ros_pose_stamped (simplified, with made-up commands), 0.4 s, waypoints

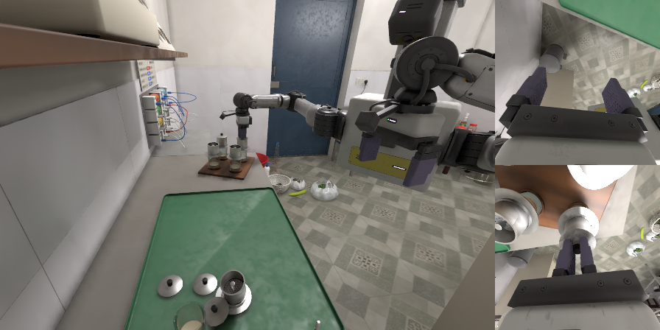R 105 -643 963, 0 0 -100, -63 -78 0, 12. L 475 71 1153, 0 0 -100, -52 -86 0, 94. Base. Camera 940 123 1329, -68 -59 -43, -66 75 2
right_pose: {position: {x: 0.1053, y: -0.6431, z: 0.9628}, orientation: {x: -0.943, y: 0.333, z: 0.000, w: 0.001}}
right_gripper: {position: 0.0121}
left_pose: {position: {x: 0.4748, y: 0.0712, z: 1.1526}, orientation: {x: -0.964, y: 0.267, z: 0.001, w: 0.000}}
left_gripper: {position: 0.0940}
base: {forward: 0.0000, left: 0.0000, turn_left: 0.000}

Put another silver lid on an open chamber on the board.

right_pose: {position: {x: 0.1045, y: -0.6430, z: 0.9587}, orientation: {x: -0.943, y: 0.333, z: -0.001, w: 0.001}}
right_gripper: {position: 0.0261}
left_pose: {position: {x: 0.4746, y: 0.0712, z: 1.1524}, orientation: {x: -0.964, y: 0.267, z: 0.001, w: 0.000}}
base: {forward: 0.0002, left: -0.0001, turn_left: 0.000}
